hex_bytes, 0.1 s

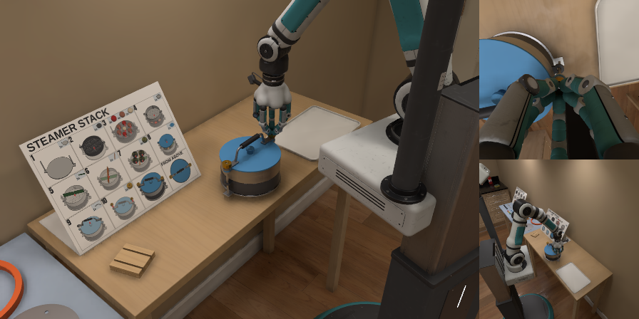R 81 752 1204, 0 100 0, 94 0 -33, 11, tips 0 -14 147, 13 -4 146, 8 11 146, -8 11 147, -13 -4 146. Base. Camera 1763, -1 58 81, 100 2 0

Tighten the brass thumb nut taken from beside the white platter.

8047FC7EE800800800EC5800800800800800800800800800800800800800800800800800800
